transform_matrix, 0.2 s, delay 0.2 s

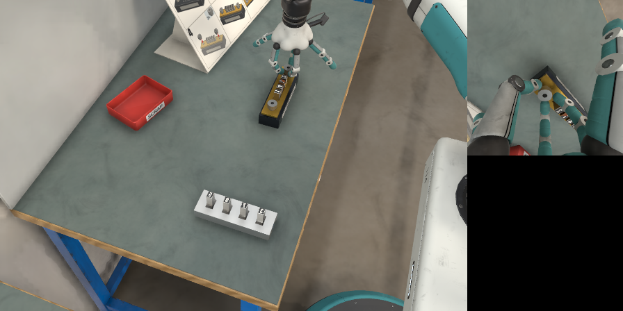R 503 -513 920, -1 0 -100, 7 100 0, 30, tips 0 -23 147, 112 -36 129, 14 18 147, -14 18 147, -113 -36 129. Base. Camera 305 443 1783, 21 -57 -80, -94 -35 0
matrix: -0.997 0.071 -0.006 0.503 0.071 0.997 0.003 -0.513 0.006 0.003 -1.000 0.920; gripper: 0.030; thumb: 0.000 -0.023 0.147; index: 0.112 -0.036 0.129; middle: 0.014 0.018 0.147; ring: -0.014 0.018 0.147; little: -0.113 -0.036 0.129
base: 0.000 0.000 0.000

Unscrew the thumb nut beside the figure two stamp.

matrix: -0.841 0.541 -0.005 0.503 0.541 0.841 0.007 -0.513 0.008 0.004 -1.000 0.919; ring: -0.014 0.019 0.147
